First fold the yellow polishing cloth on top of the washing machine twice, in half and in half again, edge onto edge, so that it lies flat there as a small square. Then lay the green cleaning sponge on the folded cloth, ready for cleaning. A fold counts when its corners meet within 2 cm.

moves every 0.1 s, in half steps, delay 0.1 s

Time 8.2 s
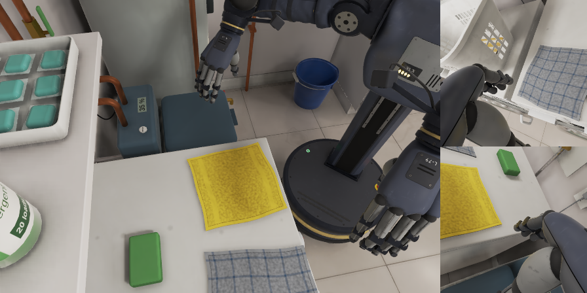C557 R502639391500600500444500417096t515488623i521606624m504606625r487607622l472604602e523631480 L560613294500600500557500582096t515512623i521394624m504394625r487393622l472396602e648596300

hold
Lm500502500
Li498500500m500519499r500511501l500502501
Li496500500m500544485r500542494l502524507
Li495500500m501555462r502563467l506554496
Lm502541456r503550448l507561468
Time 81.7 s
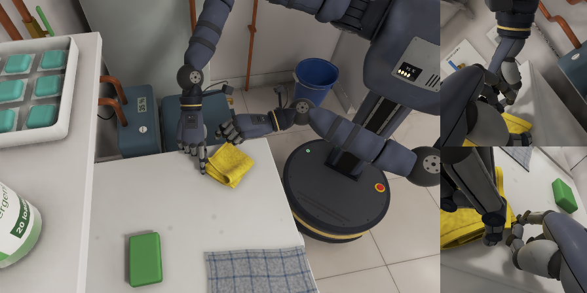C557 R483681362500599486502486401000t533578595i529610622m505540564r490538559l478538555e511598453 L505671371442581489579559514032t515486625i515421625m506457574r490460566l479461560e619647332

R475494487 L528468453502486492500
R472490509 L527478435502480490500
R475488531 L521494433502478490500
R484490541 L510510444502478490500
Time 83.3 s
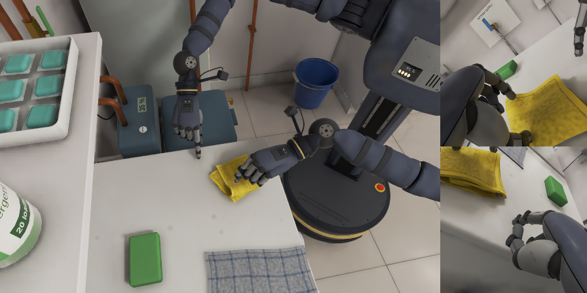C557 R481679374500598480502480402000t533578595i529610622m505540564r490538559l478538555e516606470 L518671337454586480580550534031t515485624i515421625m506457574r490460566l479461560e632644315

R520508503488500499500 L500480498e496472490
R518508501488500499500 L489472518e480474505
R516508499490500502500 L476468537t499500500e467478521
R514508499490500500500 L466478553t500499500
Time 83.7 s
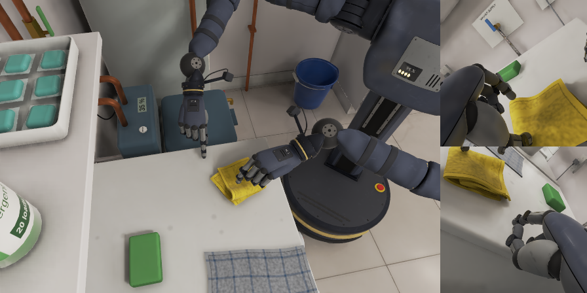C557 R485681374500596472502472404000t533578595i529610622m505540564r490538559l478538555e518611475 L517667338454586480580550534033t515487624i515421625m506457574r490460566l479461560e628639316

R512506501492500500500 L464492557
R508504500 L476500539
L491498514
hold
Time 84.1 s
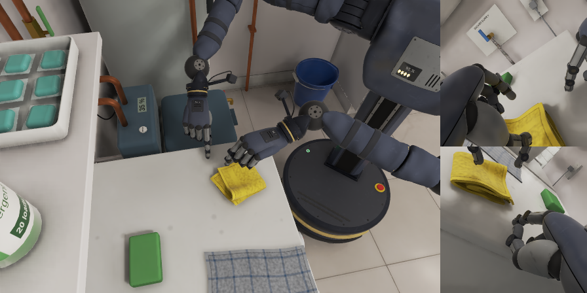C557 R487682374500595468502468405000t533578595i529610622m505540564r490538559l478538555e518613476 L511665348454587480580550534033t515486624i515421625m506457574r490460566l479461560e622638323

hold
hold
hold
R511500486 L478506499
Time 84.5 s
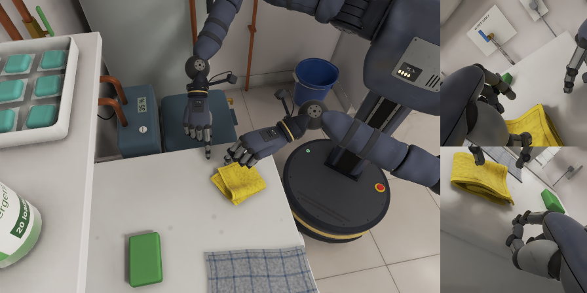C557 R487682374500595468502468405000t533578595i529610622m505540564r490538559l478538555e518612476 L511665348454587480580550534033t515486624i515421625m506457574r490460566l479461560e622638323

R523500471498500500500 L456510498
R527502467 L456516498
R523502471 L470522499
R519498475 L486524499
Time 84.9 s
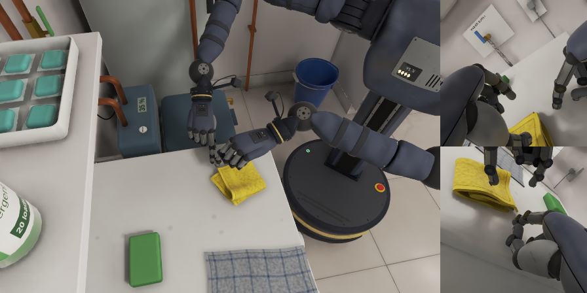C557 R492683368500594467502467406000t533578595i529610622m505540564r490538559l478538555e516610472 L503668347454587480580550534033t515486624i515421625m506457574r490460566l479461560e618638329

R519498477 L496520500
R515500481 L500512500
R511502484
hold
